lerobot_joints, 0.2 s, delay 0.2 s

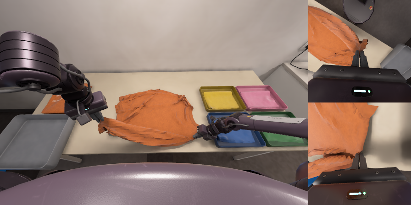R joints 75 64 -130 95 -24 14 -47, 358 -283 44, 0 47 -88, -25 -85 -45, 2. L joints 139 60 -122 140 -79 24 11, 323 203 388, -1 0 -100, -42 91 0, 3. Torso joints 878. Base. Head 0 55. Camera 126 -17 782, 57 1 -82, 0 -100 -1
{"right_j1.pos": 75.2, "right_j2.pos": 64.1, "right_j3.pos": -130.2, "right_j4.pos": 94.8, "right_j5.pos": -24.0, "right_j6.pos": 13.8, "right_j7.pos": -46.8, "right_grip.pos": 2, "left_j1.pos": 139.4, "left_j2.pos": 59.7, "left_j3.pos": -122.0, "left_j4.pos": 140.4, "left_j5.pos": -79.1, "left_j6.pos": 24.4, "left_j7.pos": 11.4, "left_grip.pos": 3, "t1.pos": 878.2, "forward.pos": 0.0, "left.pos": 0.0, "turn_left.pos": 0.0, "pan.pos": 0.0, "tilt.pos": 55.0}

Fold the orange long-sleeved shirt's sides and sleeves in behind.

{"right_j1.pos": 73.4, "right_j2.pos": 62.8, "right_j3.pos": -129.9, "right_j4.pos": 93.0, "right_j5.pos": -22.6, "right_j6.pos": 14.1, "right_j7.pos": -46.9, "right_grip.pos": 0, "left_j1.pos": 139.6, "left_j2.pos": 59.8, "left_j3.pos": -122.1, "left_j4.pos": 140.5, "left_j5.pos": -79.1, "left_j6.pos": 24.5, "left_j7.pos": 11.5, "left_grip.pos": 0, "t1.pos": 889.2, "forward.pos": 0.0, "left.pos": 0.0, "turn_left.pos": 0.0, "pan.pos": 0.0, "tilt.pos": 55.0}
